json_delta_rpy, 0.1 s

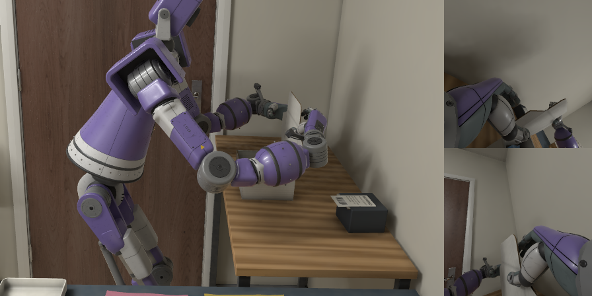R 500 -21 251, -32 89 -32, 56 46 69, 42, tips 15 18 124, 21 75 125, 4 75 125, -12 76 121. L 478 263 188, -12 -99 0, -99 12 0, 57, tips 14 -11 124, 21 -82 125, 4 -82 125, -13 -83 121. Base. Camera 222 -1705 748, 2 94 -33, 100 0 6

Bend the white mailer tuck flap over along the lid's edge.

{"right": {"position": {"x": -1.1, "y": -0.5, "z": 0.8}, "rotation": {"roll": 0.2, "pitch": -3.4, "yaw": 0.0}, "grip": 0.44}}
